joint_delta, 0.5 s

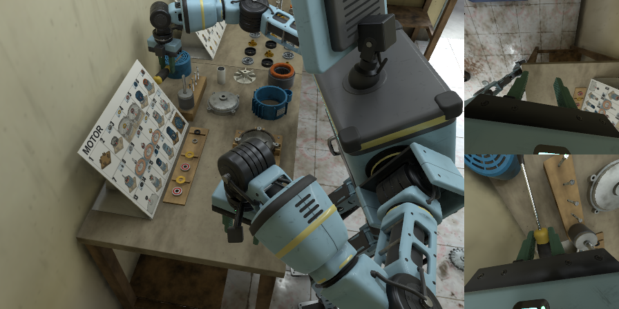R joints 130 46 -111 52 104 -88 -60, 614 -482 142, 0 0 -100, -90 44 0, 27. L joints 144 60 -92 110 113 -107 -66, 422 308 281, 0 0 -100, 87 -50 0, 52. Torso joints 423. Base. Camera 480 681 927, -6 -67 -74, -100 9 1

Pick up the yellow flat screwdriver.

R625643554770527427581474 L501500500500500499500500
